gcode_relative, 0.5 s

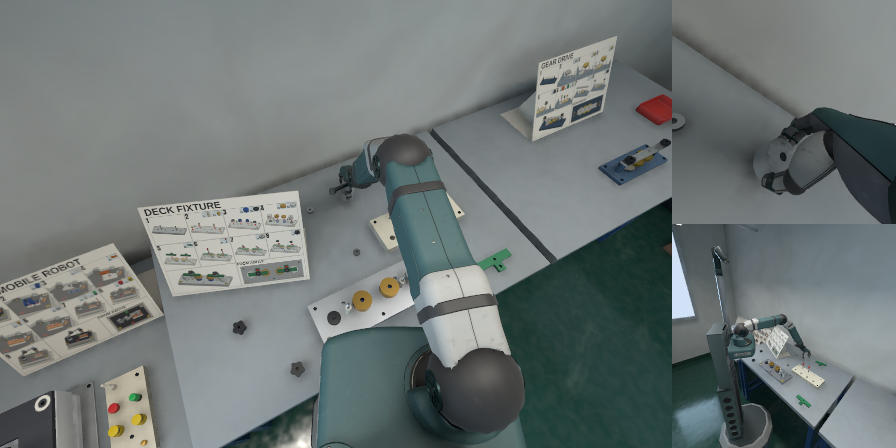R 713 161 51, 1 0 -100, 98 22 1, 48, tips 15 15 124, 24 77 125, 6 78 125. Base. Head 2 58. Camera 10 175 947, 53 2 -85, 3 -100 0

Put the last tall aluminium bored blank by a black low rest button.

G91 G1 X-109.1 Y7.3 Z25.8 A0.0 B0.1 C3.7 S33.0
